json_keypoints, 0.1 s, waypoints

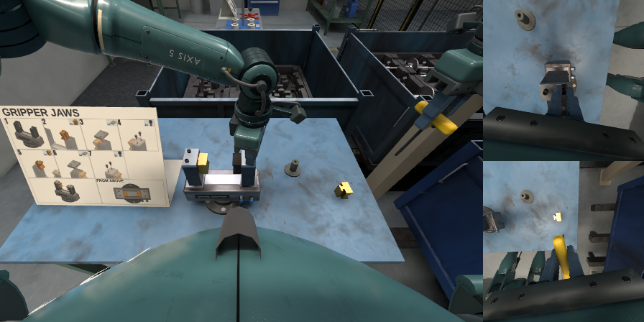R 393 -358 331, 0 0 -100, 18 -98 0, 16. L 410 -27 206, 0 0 -100, -96 28 0, 8. Base. Head -1 51. Camera 106 -1 567, 63 -1 -77, -1 -100 0
{"right": {"points": [393.5, -357.3, 450.8, 389.7, -340.1, 330.7, 396.1, -375.6, 330.8]}, "left": {"points": [409.9, -26.6, 325.9, 396.3, -23.1, 205.9, 423.6, -31.0, 205.9]}, "base": [0.0, 0.0, 0.000], "head": [-0.011, 0.884]}

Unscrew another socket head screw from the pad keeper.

{"right": {"points": [393.1, -356.4, 451.0, 390.8, -347.1, 330.9, 394.3, -366.7, 331.0]}, "left": {"points": [408.7, -28.5, 325.8, 398.8, -28.2, 205.8, 418.8, -27.6, 205.8]}, "base": [0.3, 0.3, 0.000], "head": [-0.011, 0.871]}
